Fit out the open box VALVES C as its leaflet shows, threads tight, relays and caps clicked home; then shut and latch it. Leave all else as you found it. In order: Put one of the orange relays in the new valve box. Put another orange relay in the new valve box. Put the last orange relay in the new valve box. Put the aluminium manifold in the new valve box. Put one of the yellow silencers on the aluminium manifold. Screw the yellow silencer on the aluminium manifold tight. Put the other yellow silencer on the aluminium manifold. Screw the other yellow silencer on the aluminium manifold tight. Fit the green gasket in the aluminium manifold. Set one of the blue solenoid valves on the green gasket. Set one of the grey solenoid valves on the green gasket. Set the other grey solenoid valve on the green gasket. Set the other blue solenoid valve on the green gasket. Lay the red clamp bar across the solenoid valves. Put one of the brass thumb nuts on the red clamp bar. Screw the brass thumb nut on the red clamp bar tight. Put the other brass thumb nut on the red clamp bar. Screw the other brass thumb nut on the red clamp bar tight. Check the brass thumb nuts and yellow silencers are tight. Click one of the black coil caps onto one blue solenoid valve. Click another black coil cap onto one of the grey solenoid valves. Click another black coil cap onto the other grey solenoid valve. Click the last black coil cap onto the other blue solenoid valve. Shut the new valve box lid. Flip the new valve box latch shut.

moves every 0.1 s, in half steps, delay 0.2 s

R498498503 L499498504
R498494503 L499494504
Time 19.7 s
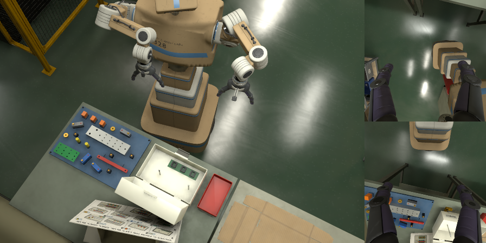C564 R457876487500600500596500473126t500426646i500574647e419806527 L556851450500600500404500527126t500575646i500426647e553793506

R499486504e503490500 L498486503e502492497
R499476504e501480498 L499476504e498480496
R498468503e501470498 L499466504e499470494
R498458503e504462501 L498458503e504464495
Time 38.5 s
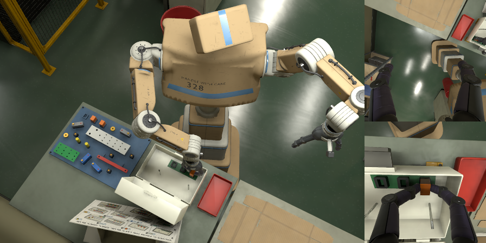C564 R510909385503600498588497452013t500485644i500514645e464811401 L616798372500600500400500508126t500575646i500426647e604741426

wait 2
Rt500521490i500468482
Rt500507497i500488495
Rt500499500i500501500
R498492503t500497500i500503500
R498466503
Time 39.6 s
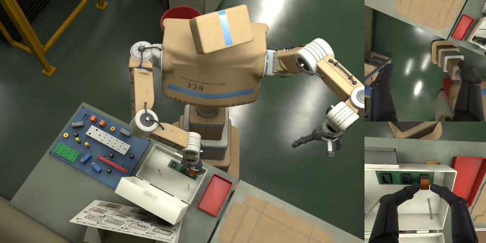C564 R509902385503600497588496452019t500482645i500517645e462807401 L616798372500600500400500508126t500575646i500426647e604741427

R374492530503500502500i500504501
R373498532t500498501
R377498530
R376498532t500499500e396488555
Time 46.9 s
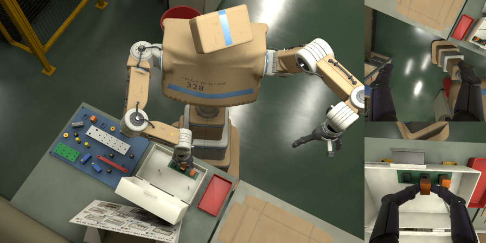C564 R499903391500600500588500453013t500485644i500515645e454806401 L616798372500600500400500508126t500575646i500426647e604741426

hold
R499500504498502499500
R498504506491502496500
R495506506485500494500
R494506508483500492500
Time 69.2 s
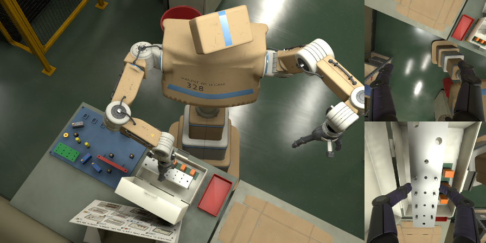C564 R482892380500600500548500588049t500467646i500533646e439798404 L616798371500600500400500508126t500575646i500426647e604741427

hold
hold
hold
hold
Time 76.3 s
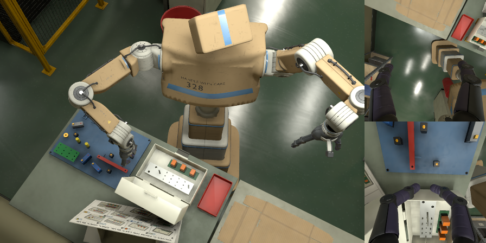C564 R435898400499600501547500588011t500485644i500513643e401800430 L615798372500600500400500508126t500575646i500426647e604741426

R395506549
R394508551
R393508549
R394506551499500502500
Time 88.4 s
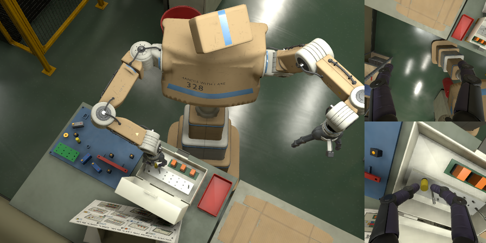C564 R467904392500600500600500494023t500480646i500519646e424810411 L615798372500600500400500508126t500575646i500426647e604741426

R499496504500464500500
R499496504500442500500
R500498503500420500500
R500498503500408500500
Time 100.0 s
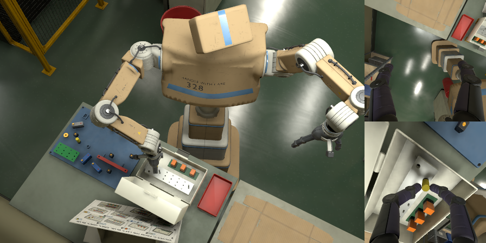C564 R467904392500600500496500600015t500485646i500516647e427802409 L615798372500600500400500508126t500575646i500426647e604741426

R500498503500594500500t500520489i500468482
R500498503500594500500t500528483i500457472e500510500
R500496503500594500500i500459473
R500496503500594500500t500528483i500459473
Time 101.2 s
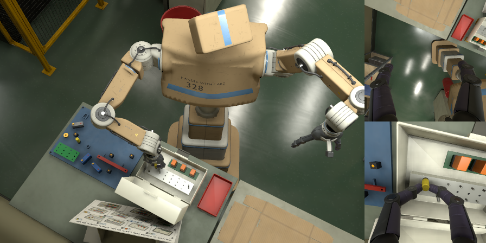C564 R466905392500600500591500458009t500488645i500513646e423811411 L615798372500600500400500508126t500575646i500426647e604741426

R503496502501428498500t500496500i500505500
R500496503500434500500t500494500i500506500
R500498503500454500500t500494500
R499498502500466500500t500496500
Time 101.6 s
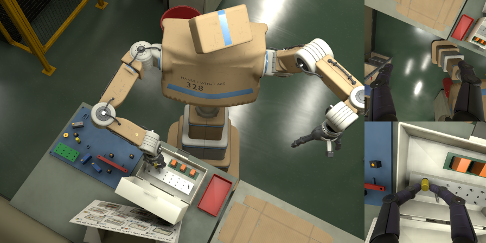C564 R467904392500600500597500476016t500484646i500516646e424810411 L615798372500600500400500508126t500575646i500426647e604741426

R499498502500468500500t500499500
R500498503500470500500
R500498503500464500500
R500496503500442500500
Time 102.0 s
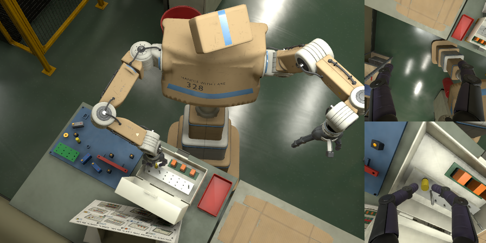C564 R467904392500600500600500506026t500478646i500520646e424809410 L615798372500600500400500508126t500575646i500426647e604741426

R500496503498420499500
R500498503498408499500e505484496
R499498502500404500500
R499496502500406500500
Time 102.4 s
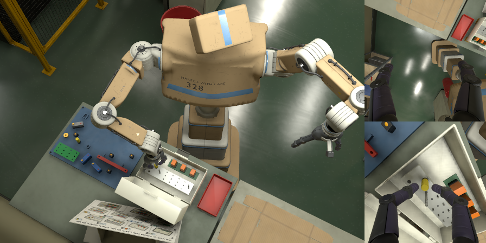C564 R467904392500600500588500547025t500479646i500520646e424808410 L615798372500600500400500508126t500575646i500426647e604741426

R500496503500406500500t500504500i500496500
R499498504500406500500
R499498502498414499500t500504500e508484496
R499498502498446499500t500504500i500496500
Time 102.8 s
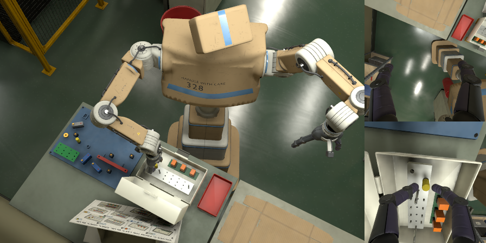C564 R467904392500600500534500594024t500479646i500520646e426804409 L615798372500600500400500508126t500575646i500426647e604741426

Rt500504500i500496500
Rt500504500
Rt500504500i500501500
R500498503499508502500t500506498i500491497
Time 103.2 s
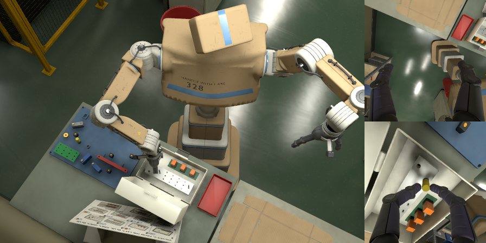C564 R467904392500600500493500600015t500485646i500516646e426802409 L615798372500600500400500508126t500575646i500426647e604741426

R500498503499540502500t500517492i500474487
R500498503500574500500t500526485i500460475
R499496502500590500500t500528483i500458472
R499496502500594500500t500528483
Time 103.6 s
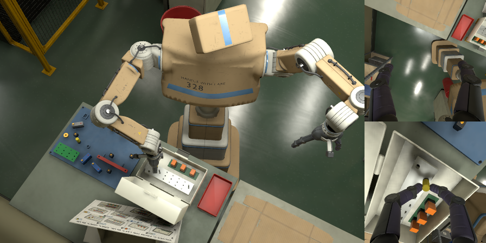C564 R467905392500600500506500600011t500488646i500515646e426803409 L615798372500600500400500508126t500575646i500426647e604741426

R500496503500596500500
R500496503500594500500e500508500
R500496503500594500500
R500496503500594500500
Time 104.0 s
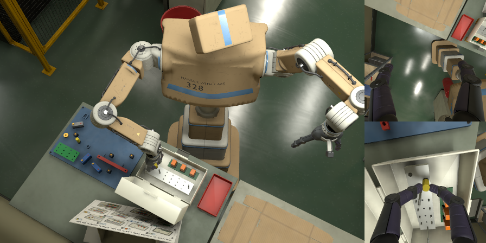C564 R467905392500600500569500572009t500488645i500513646e425807410 L615798372500600500400500508126t500575646i500426647e604741426

R502496504500596500500
R502496504500592500500
R503496502500594500500
R503496502500588500500t500522488i500468482e500504500
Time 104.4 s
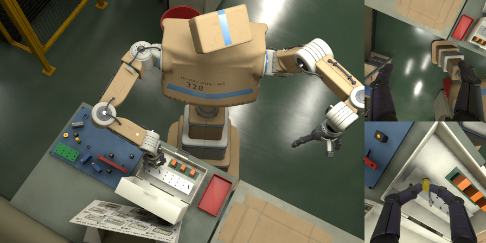C564 R466905392500600500600500509009t500488645i500513646e424809410 L615798372500600500400500508126t500575646i500426647e604741426

R503496502500556500500t500508497i500488496
R503496502500514500500t500499500i500501500
R503496502498464499500t500497500i500503500
R502496501498428499500t500496500i500505500
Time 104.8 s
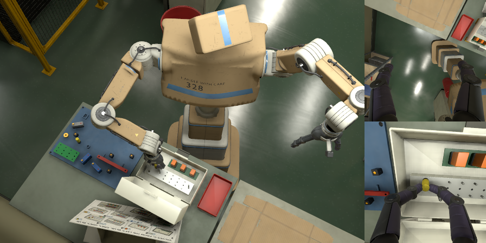C564 R466905392499600500588501452010t500487645i500513646e424811411 L615798372500600500400500508126t500575646i500426647e604741426

R502498501500434500500t500494499i500507500
R500498503500454500500t500494500i500505501
R499498502500466500500t500496500
R499498502500470500500t500499500
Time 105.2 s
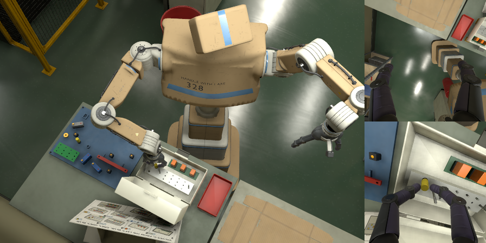C564 R467904392500600500599500487019t500482646i500518646e424810411 L615798372500600500400500508126t500575646i500426647e605741426

R500496503500470500500
R500496503500464500500t500501500
R500498503500442500500
R499498504500418500500e509484494
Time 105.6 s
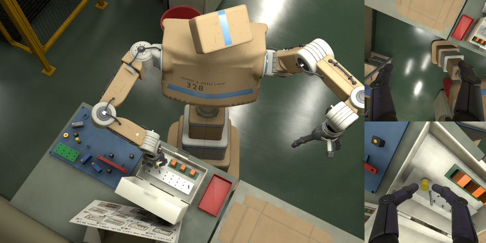C564 R467904392500600500599500512026t500479646i500521647e424809410 L615798372500600500400500508126t500575646i500426647e605741426

R499498504500408500500
R499496502500404500500
R499498502500404500500
R500498503498406499500t500504501i500494500
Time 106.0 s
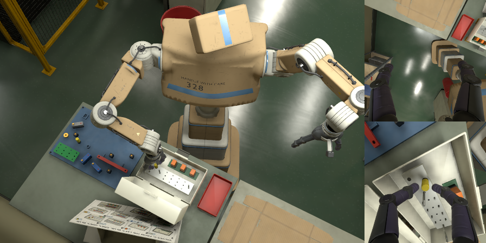C564 R467904392500600500578500562025t500479646i500521647e425806410 L615798372500600500400500508126t500575646i500426647e604741426

R500498503498404499500
R500496503500412500500t500505500e509482494
R499496502500446500500t500506500i500494500
R499498502500490500500t500506500i500499500
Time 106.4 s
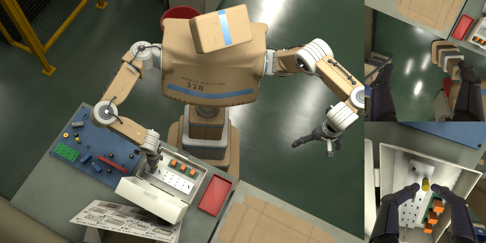C564 R467905392500600500517500598019t500482646i500517647e426804409 L615798372500600500400500508126t500575646i500426647e604741426

R499498502500538500500t500503500i500498499
R499498502500574500500t500510495i500483492
R499498502500592500500t500519489i500469483
R499498504499594502500t500523487i500464479
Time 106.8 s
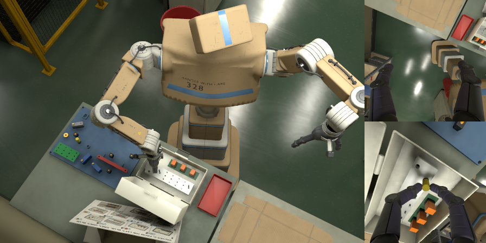C564 R467904392500600500506500600013t500487647i500516647e426803409 L615798372500600500400500508126t500575646i500426647e604741426

R499496504499592502500t500523487i500464479e500510500
R500496503500594500500t500524486i500463477
R500496503500596500500
R500496503500594500500
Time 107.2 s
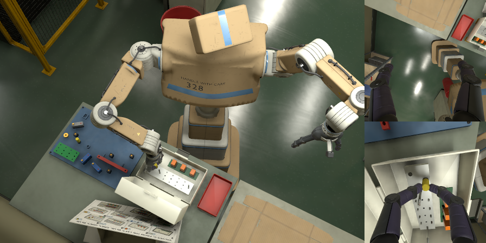C564 R467905392500600500569501573009t500488645i500513646e425806410 L615798372500600500400500508126t500575646i500426647e604741426

R502496504500592500500e499510502
R502496504500594500500
R502496504500594500500
R502496504500588500500t500520490i500472485
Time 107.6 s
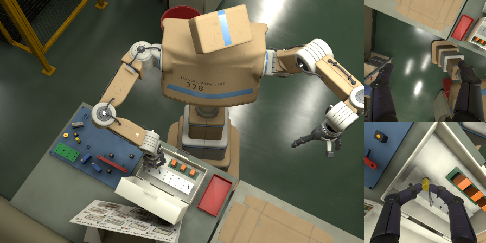C564 R466905392499600500600501508008t500487645i500512646e424809410 L615798372500600500400500508126t500575646i500426647e604741426

R505496504500556500500t500507497i500490496
R505496504498512499500t500499500i500501500
R505496504498462499500t500497500i500503500e502488497
R503496502500428500500t500496500i500505500
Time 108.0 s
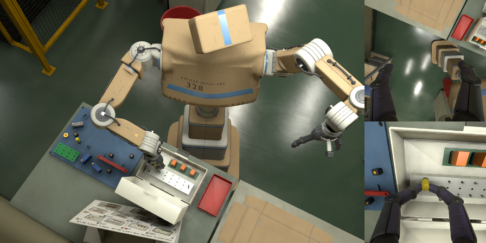C564 R466905392499600500587501451009t500487646i500512646e423812411 L615798372500600500400500508126t500575646i500426647e604740426

R503496502500434500500t500494500i500506500
R502498501500454500500t500494500
R499498502500468500500t500497500
R498498503500470500500
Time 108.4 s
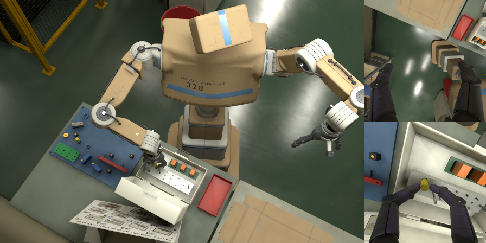C564 R467904392500600500599500487019t500481646i500517646e424810411 L615798372500600500400500508126t500575646i500426647e604741426

R498498503500468500500t500501500
R499496502500464500500
R500496503500442500500
R500498503500420500500e509486494
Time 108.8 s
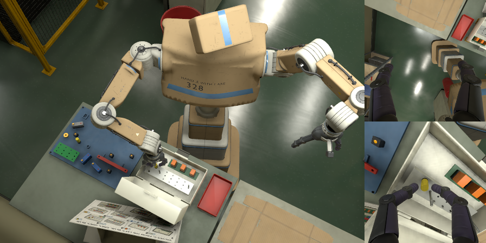C564 R467905392500600500599500512025t500478646i500520646e424809410 L615798372500600500400500508126t500575646i500426647e604741426

R500498503500408500500
R500498503500404500500
R500498503500404500500
R499496502500406500500t500505500i500496500
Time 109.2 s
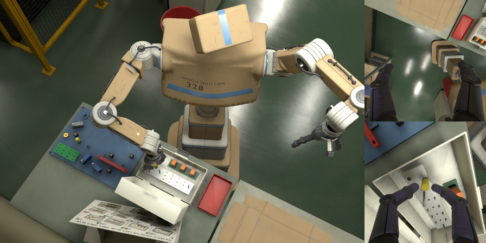C564 R467904392500600500578500562025t500479646i500520646e425806410 L615798372500600500400500508126t500575646i500426647e604741426

R499496502500406500500e509482494
R500498503498414499500t500505500
R500498503498444499500t500505500i500496500
R499498502500482500500t500505500i500496500
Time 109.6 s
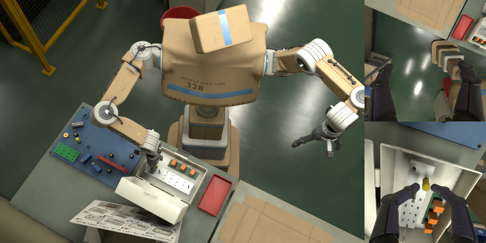C564 R467905392500600500518500598019t500483646i500518646e426804409 L615798372500600500400500508126t500575646i500426647e604741426

R499496502t500505500i500501500
Rt500509496i500485494
R499498502500508500500t500518490i500471485
R498498503500548500500t500524485i500462477
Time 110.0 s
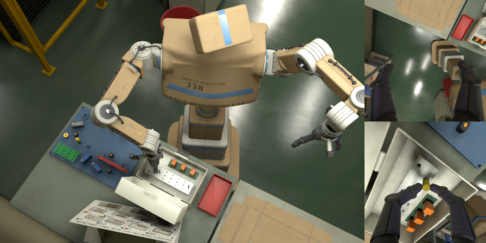C564 R467905392500600500493500600013t500487646i500516647e427803409 L615798372500600500400500508126t500575646i500426647e604741426

R499496504500590500500
R500496503500608500500t500527484i500461475e497512500
R499496502500612500500t500528483i500460473
R500496503500612500500
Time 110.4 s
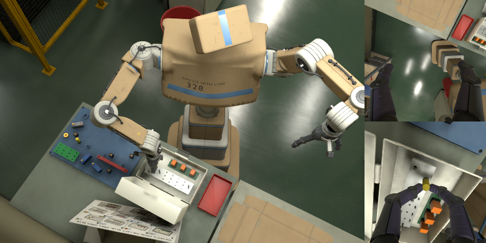C564 R467905392500600500528500596009t500489645i500514646e425805409 L615798372500600500400500508126t500575646i500426647e604741426

R502496504500610500500i500460473
R502496504500612500500
R502496504500606500500t500522488i500468482e499512502
R504496505500568500500t500508497i500488496
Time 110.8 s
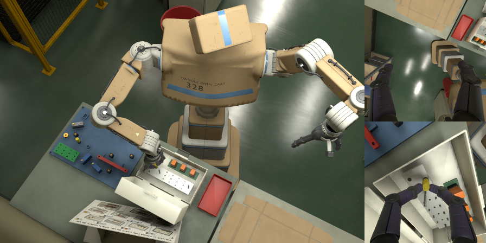C564 R466905392500600500590500543008t500489645i500513645e424808410 L615798372500600500400500508126t500575646i500426647e604741426

R505496504500516500500t500499500i500501500
R505496504500456500500t500497500i500503500
R503496502500410500500t500496500i500505500
R503498502500390500500t500494499i500507500e510482493
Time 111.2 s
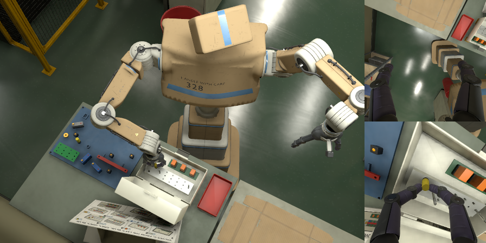C564 R466905392500600500600500495011t500487646i500514646e424810411 L615798372500600500400500508126t500575646i500426647e604741426

R500498503500384500500t500494500i500505501
R499496502500386500500t500496500
R499498502500388500500t500503501i500496501
R500498503500386500500e512484494
